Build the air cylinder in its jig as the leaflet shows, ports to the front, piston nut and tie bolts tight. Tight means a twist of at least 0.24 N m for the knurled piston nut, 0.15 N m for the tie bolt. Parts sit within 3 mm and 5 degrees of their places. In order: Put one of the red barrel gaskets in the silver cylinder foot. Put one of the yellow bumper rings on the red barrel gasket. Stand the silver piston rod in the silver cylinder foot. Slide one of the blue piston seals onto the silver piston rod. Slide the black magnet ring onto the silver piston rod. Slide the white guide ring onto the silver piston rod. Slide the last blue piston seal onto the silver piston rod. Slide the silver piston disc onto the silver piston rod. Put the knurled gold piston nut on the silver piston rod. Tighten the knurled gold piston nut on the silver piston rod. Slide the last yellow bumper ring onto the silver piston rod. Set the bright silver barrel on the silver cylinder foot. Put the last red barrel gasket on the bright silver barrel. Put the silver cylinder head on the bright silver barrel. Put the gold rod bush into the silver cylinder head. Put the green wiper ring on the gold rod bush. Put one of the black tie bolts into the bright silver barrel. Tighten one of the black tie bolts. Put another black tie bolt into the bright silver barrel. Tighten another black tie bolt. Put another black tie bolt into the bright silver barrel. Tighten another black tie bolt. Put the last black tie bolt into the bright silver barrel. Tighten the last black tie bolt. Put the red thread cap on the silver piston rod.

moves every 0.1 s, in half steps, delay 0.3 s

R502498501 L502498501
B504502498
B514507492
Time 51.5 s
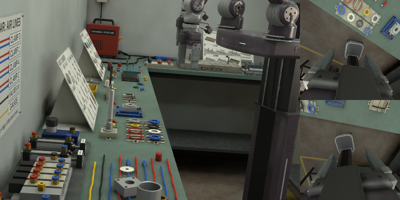C513 R543563797500600500460500591094e571443812 L541571705500600500460500591094e582459721

R499500497 B527513485
B539518479
B547521475
B551523473
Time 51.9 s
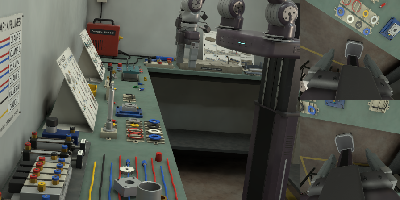C513 R541562796500600500461500592094e569443811 L538570705500600499461500592094e579459719

B550523474
B545521476
B536516480
B524511487
